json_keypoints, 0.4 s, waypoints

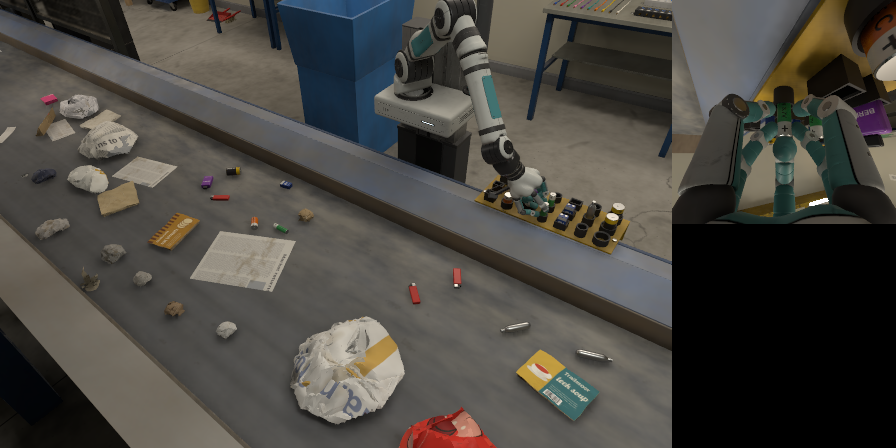R 254 604 196, -33 54 -77, -82 25 52, 29, tips 0 -31 147, 29 -9 147, 10 12 149, 13 -17 93, -13 -6 148. Base. Camera 1477 933 1189, -53 -53 -66, -65 76 -8
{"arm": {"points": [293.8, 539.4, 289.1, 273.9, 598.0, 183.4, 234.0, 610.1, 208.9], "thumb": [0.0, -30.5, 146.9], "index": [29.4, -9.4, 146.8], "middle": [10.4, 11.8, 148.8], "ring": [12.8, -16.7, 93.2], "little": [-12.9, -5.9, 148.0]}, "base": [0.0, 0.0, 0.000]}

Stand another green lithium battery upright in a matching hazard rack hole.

{"arm": {"points": [293.3, 540.2, 289.1, 275.7, 598.1, 181.9, 231.2, 611.6, 210.4], "thumb": [0.0, -30.7, 147.2], "index": [30.2, -9.7, 146.8], "middle": [15.4, 19.5, 148.4], "ring": [12.6, -16.9, 93.7], "little": [-23.2, -8.9, 147.6]}, "base": [-0.1, 0.0, 0.000]}
